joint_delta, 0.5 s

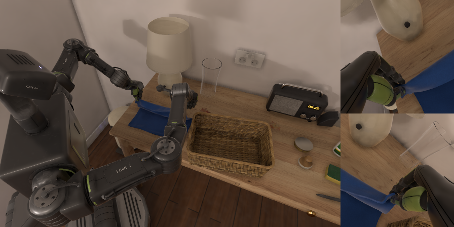R joints 90 -1 -90 61 -101 53 -162, 576 147 134, 3 1 -100, 67 74 2, 0, tips 15 44 125, 23 54 127, 3 48 126, -13 47 121, -28 49 109. L joints 109 74 -118 135 52 -90 108, 385 340 97, -1 -2 -100, -71 -71 2, 0, tips 15 -34 124, 21 -49 125, 4 -47 126, -13 -47 122, -28 -49 109. Torso joints 327. Camera 263 -506 863, 23 64 -73, 93 -36 -3

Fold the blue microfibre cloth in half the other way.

R443455530397464324459500t506542475i496474487m503487492l500501500 L496493452492344488525500t505461480i497524487m501512493l500499500
